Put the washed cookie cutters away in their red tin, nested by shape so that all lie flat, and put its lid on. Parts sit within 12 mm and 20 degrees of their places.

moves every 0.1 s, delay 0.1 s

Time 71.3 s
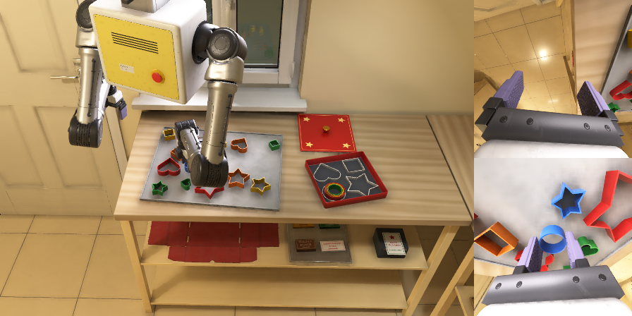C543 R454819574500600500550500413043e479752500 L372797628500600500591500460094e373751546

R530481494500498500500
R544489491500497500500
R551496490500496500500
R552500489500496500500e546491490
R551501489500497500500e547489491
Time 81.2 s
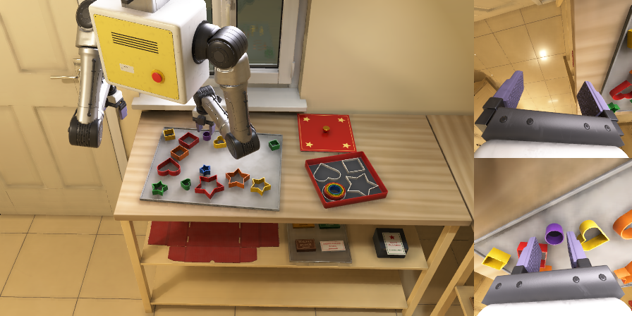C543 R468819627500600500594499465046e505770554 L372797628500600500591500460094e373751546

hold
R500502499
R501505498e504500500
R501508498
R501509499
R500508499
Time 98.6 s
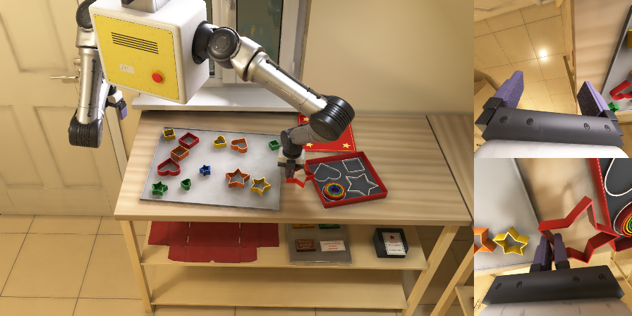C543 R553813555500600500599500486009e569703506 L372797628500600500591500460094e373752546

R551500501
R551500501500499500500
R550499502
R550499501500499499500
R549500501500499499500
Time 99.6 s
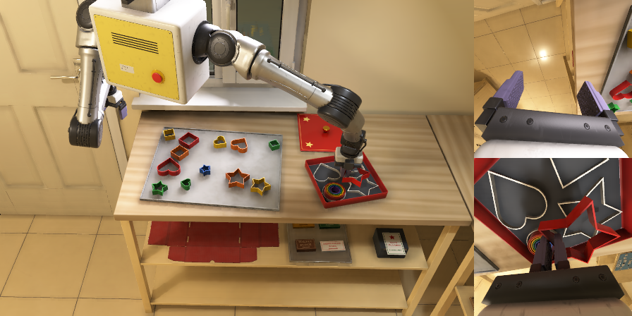C543 R605813556500600501600500490009e574703515 L372797628500600500591500460094e373752546

R516517501500499500500
R508515500
R503511500
R500507500
R500505500
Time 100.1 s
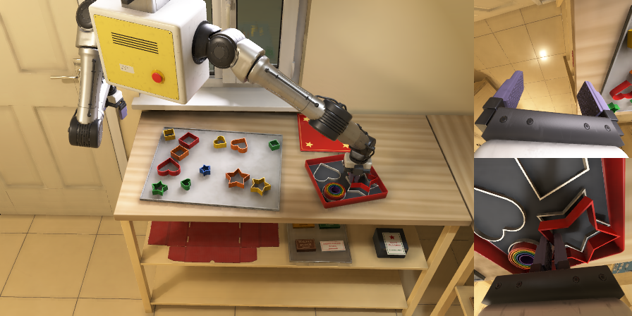C543 R613821556500600500600500491009e570716518 L372797628500600500591500460094e373752546

R500502500
hold
hold
R500501500
hold
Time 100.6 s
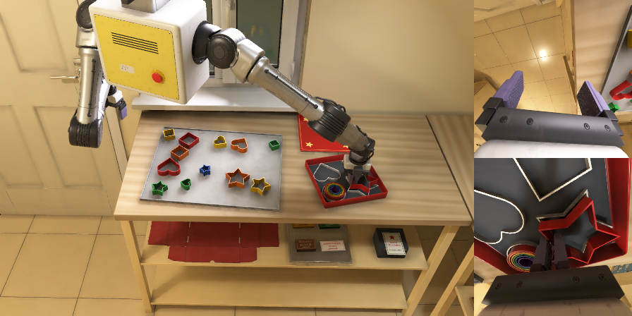C543 R613822556500600500600500491009e569718518 L372797628500600500591500460094e373752546

hold
hold
R500500499500502500500
R499501498500504500500
R499503499
R499504500
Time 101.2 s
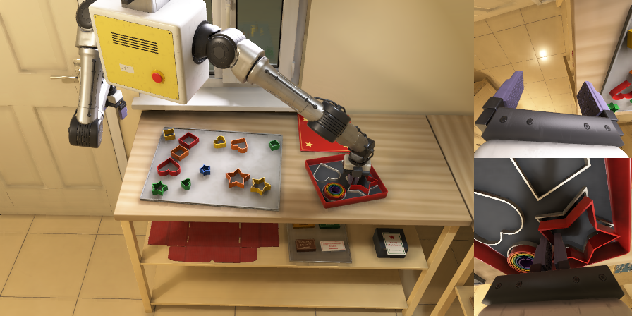C543 R612823556500600500599500488009e569718518 L372797628500600500591500460094e373752546

R500505501
R500506500
R500506500
R500505500
R500503500
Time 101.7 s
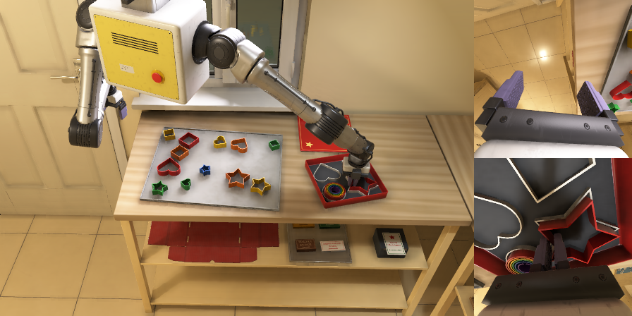C543 R612826556500600500599500488009e568721519 L372797628500600500591500460094e373752546

R499502500
hold
hold
R500500500500500500511
hold
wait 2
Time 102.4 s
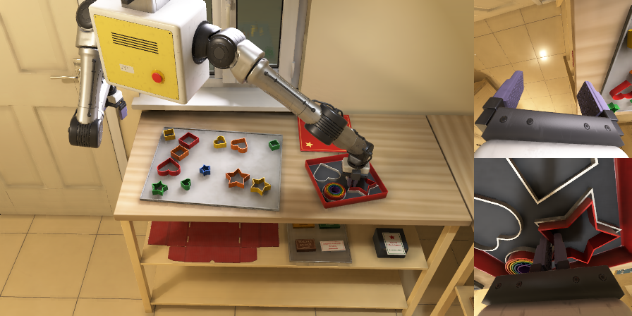C543 R612826556500600500599500488009e568722519 L372797628500600500591500460094e373752546

hold
hold
hold
R501495500
R501489500
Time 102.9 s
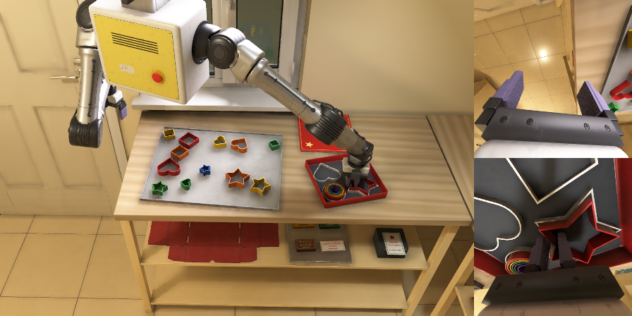C543 R612826556500600500599500488020e568722519 L372797628500600500591500460094e373752546

R500481500
R496476500
R482476501500501500500
R467481502500503500540
R453489503500504501540
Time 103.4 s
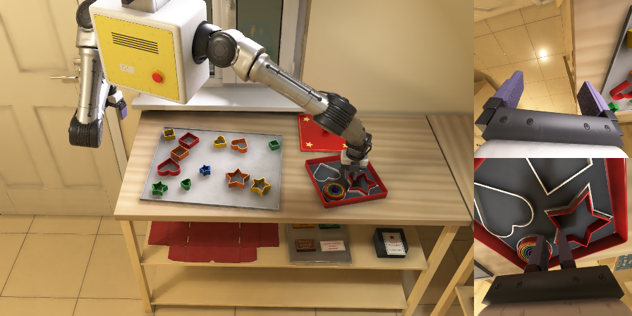C543 R607815556501600500599499487020e572710515 L372797628500600500591500460094e373752546

R447495504500504501540
R445498503500503501540
R446499503500503500540
R447500503500504500540
R447500504500504501540
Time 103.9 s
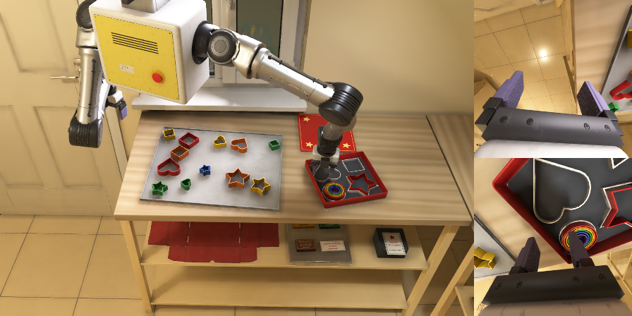C543 R580813558501600500598499480056e574699513 L372797628500600500591500460094e373752546

R447500504500504501534
R447501504500504500500
R446502503500504500500e480525481
R445501503500504500500
R445501502500504501500
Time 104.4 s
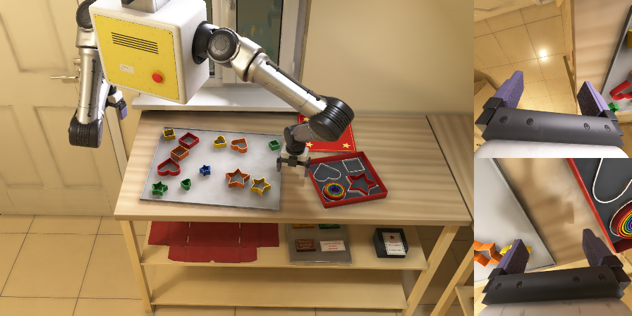C543 R551813560501600500596499473094e568707507 L372797628500600500591500460094e373752546

R447501503500504501500
R447501502500504500500
R446501502500503500500
R448501501500503500500
R452501503500503500500
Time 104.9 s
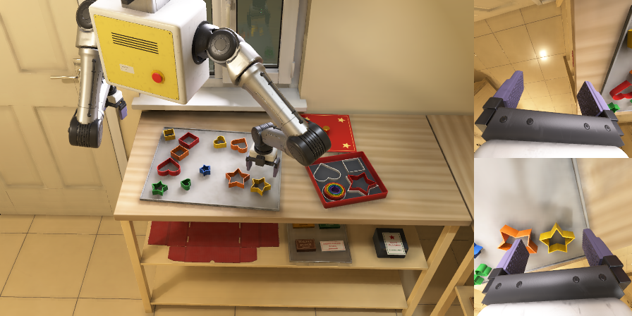C543 R522814561500600500594500467094e552723498 L372797628500600500591500460094e373752546

R458502503500503500500
R464503503500503500500
R471506502
R476509502500501501500
R485509501500501501500
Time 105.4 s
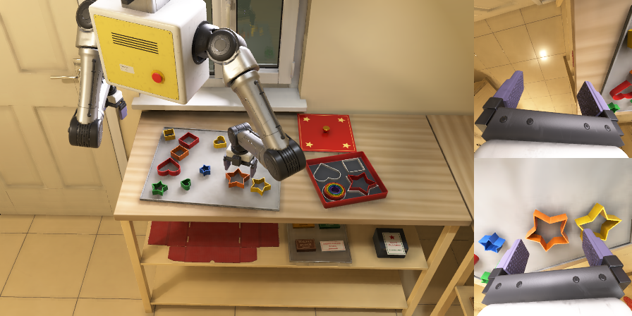C543 R503816563500600500593499462094e536736495 L372797628500600500591500460094e373752546

R493508500
R497506500
R499504500
R500502500
R501502500
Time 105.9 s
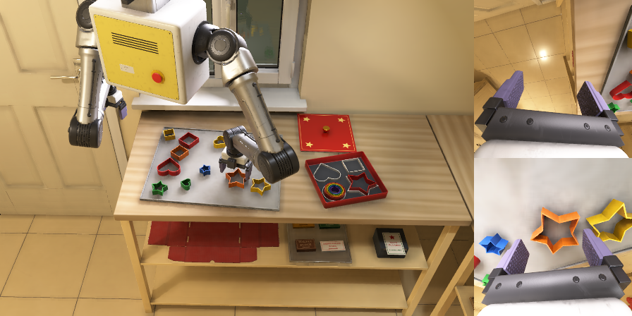C543 R499819563500600500592500461094e531739495 L372797628500600500591500460094e373752546

R500501500
hold
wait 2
R500502500
R500505500
R500508500
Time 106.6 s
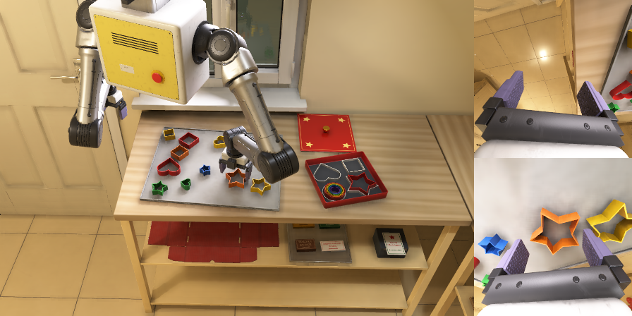C543 R500820563500600500592500461094e531739495 L372797628500600500591500460094e373752546

R500509500
R500508500501501500500
R499507500
R500505499
R500503500
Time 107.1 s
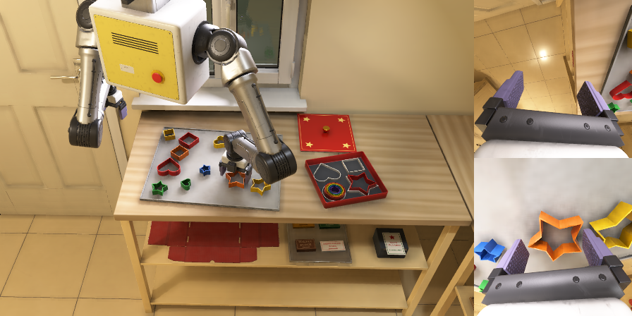C543 R499824563500600500592500461094e529741496 L372797628500600500591500460094e373752546

hold
R500501500
R500501500499500500497
hold
hold
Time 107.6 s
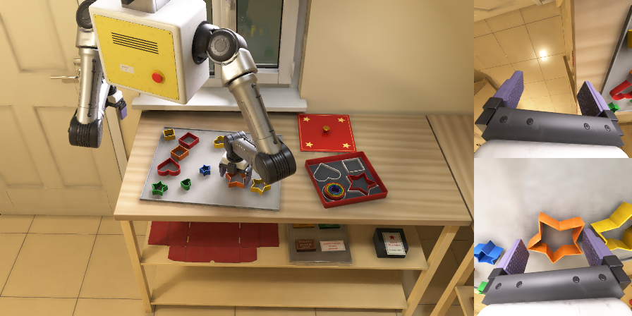C543 R499825563500600500592500461094e529741496 L372797628500600500591500460094e373752546

hold
R500500500501500500497
hold
R500500499500500500497
hold
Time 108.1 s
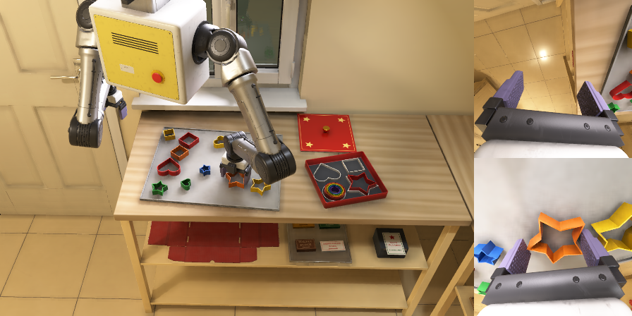C543 R499825563500600500592500461088e529741496 L372797628500600500591500460094e373752546

R500500500500500500497
hold
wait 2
R500495500
R500489500
R501481500
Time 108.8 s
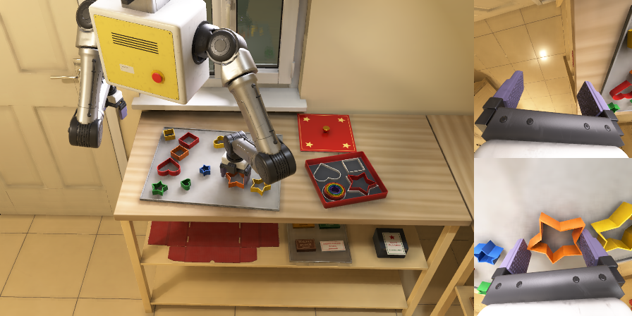C543 R499824563500600500592500461086e529741496 L372797628500600500591500460094e373752546

R504476499
R517476498500501500500
R531480498500502500500
R542489498500503500500
R548496499500504500500
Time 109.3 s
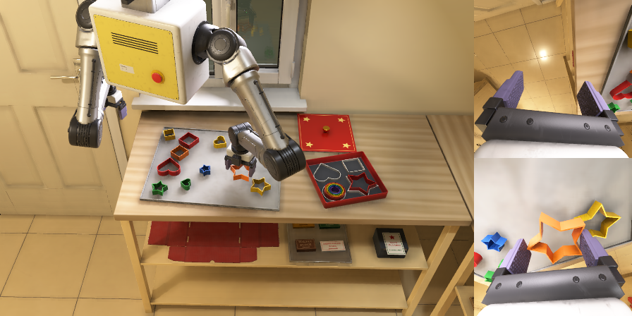C543 R506813562500600500591500459086e537733494 L372797628500600500591500460094e373752546

R551499499499504500500
R554499499500504499500
R554500498500504499500
R553500497500504500500
R553499497500504500500
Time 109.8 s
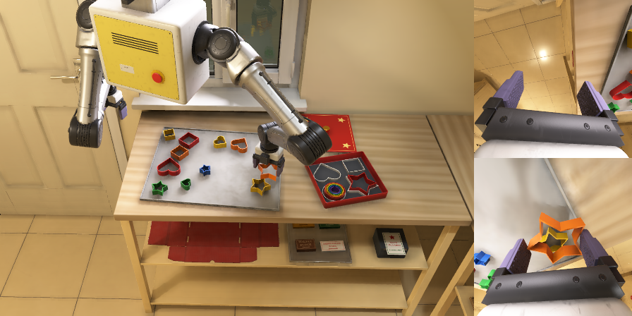C543 R533812561500600500588500453086e554719497 L372797628500600500591500460094e373752546

R554499496500504500500
R553500496500504500500
R552501496500504499500
R552501497500504499500
R552500498500504500500
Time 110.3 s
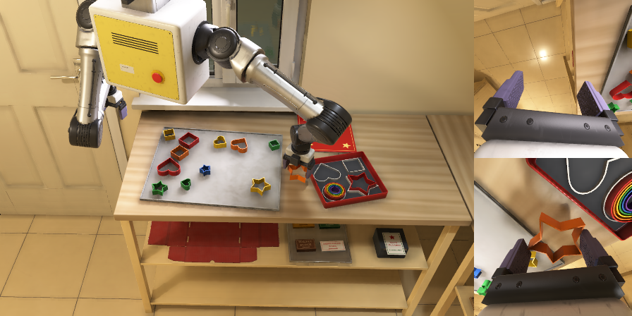C543 R562812559500600500584500446086e566706504 L372797628500600500591500460094e373752546

R554499499500504500500
R554499498500504500500
R553499497500504500500
R551499496500504499497
R548500496500503499500
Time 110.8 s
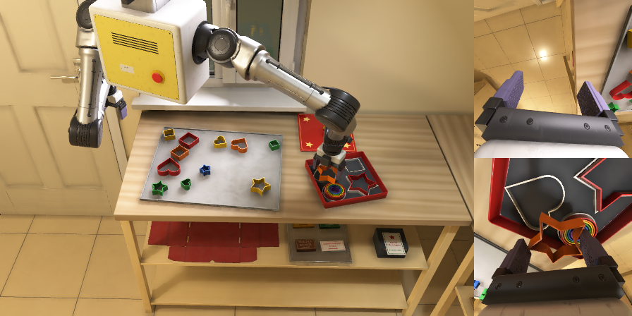C543 R590812558500600500580500440086e572701510 L372797628500600500591500460094e373752546

R544502496500503500500
R539503497500503500500
R535503497499503500500
R529505498499502499500
R523508500500502499500
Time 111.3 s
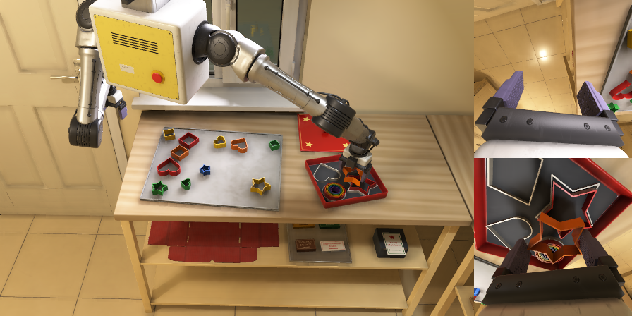C543 R613813556500600500576500435086e571710514 L372797628500600500591500460094e373752546

R514510501
R506509501
R502506500
R501504499
hold
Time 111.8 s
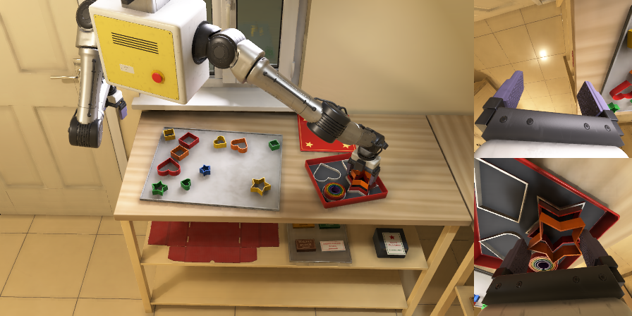C543 R620817556500600500575500434086e569718518 L372797628500600500591500460094e373752546

R500501500
hold
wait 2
R500501501
R499503502500499500500
R498505502
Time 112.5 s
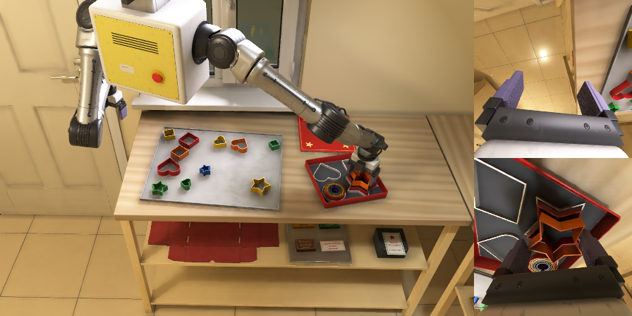C543 R620818556501600500575500434086e569719518 L372797628500600500591500460094e373752546

R499506501500499500500
R500506500
R500505500
R500504500
R500505500
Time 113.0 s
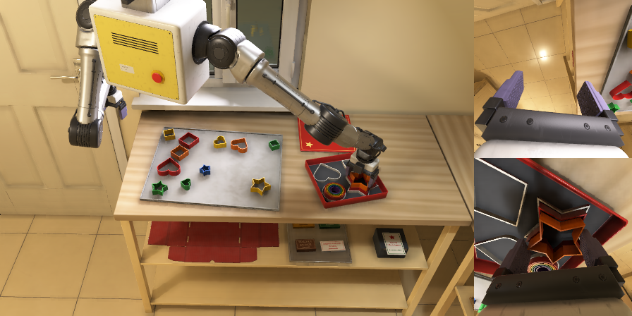C543 R619821557500600500576500435086e568722520 L372797628500600500591500460094e373752546

R500506500
R500506500
R500504500
R500502500
hold
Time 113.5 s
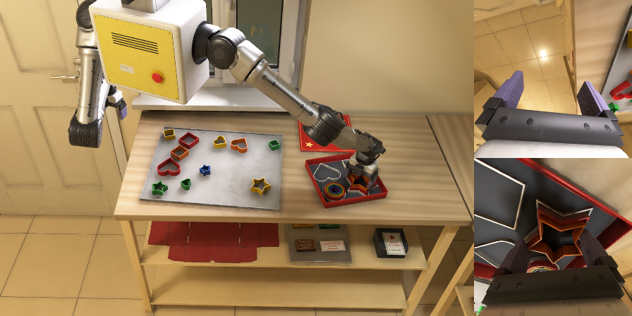C543 R619823557500600500576500435086e567725521 L372797628500600500591500460094e373752546

R500501500
hold
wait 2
R500500500500500500508
hold
hold
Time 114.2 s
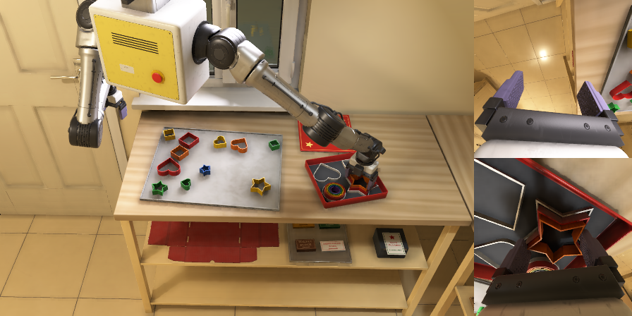C543 R619823557501600500576500435087e567725521 L372797628500600500591500460094e373752546

hold
R500497500
R500493500
R499486499
R497479499
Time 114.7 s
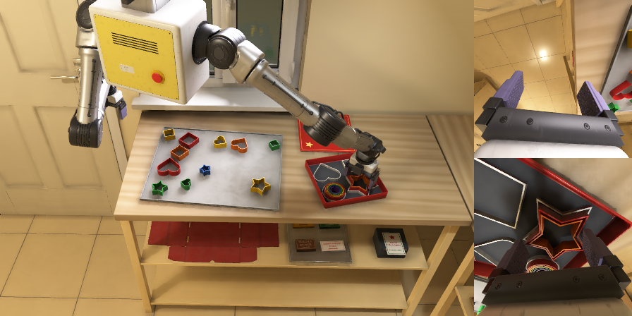C543 R619822557501600500576500435094e567724521 L372797628500600500591500460094e373752546

R488479498
R473484499
R459491500500501501497
R452496500
R449499499500501501500
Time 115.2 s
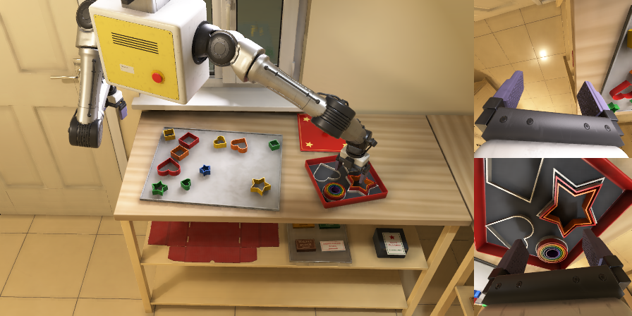C543 R606813556501600500576499435094e570709513 L372797628500600500591500460094e373752546

R448499498
R448500498500501500497
R448500499500502500500
R447500499500502501497
R447500498
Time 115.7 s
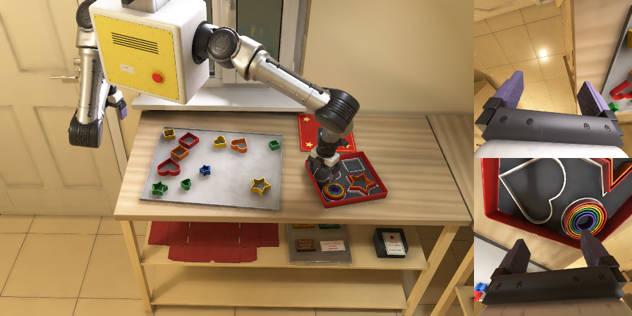C543 R579813556501600500574499433086e571701508 L372797628500600500591500460094e373752546

R447501497
R448501497500501500500
R448501497
R449501497500501500500
R451502497501501500503
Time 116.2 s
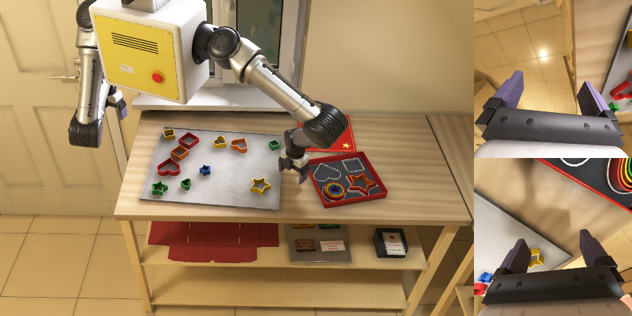C543 R551813554501600500573499432086e563707499 L372797628500600500591500460094e373752546

R454501498
R459501498500501501500
R465503499
R470506499500501500497
R475509498
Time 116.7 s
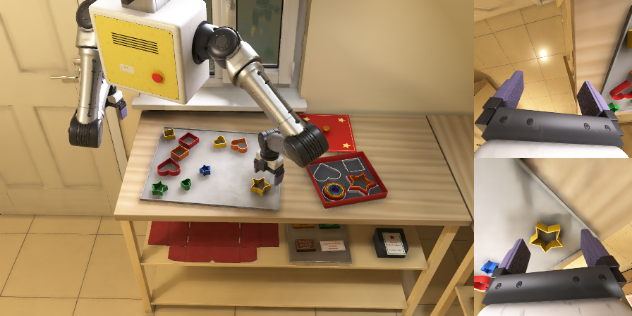C543 R529814553500600500572500431089e549718491 L372797628500600500591500460094e373752546

R482510498
R491509499
R496506501500500500497
R499504501
R500503500
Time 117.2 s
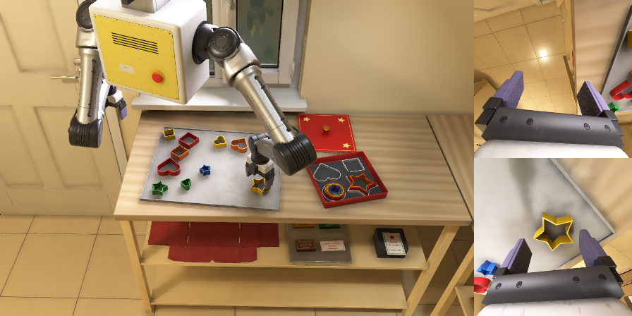C543 R522818553501600500572500430084e541724489 L372797628500600500591500460094e373752546

hold
R500501500
hold
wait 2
R500502500
R499505500
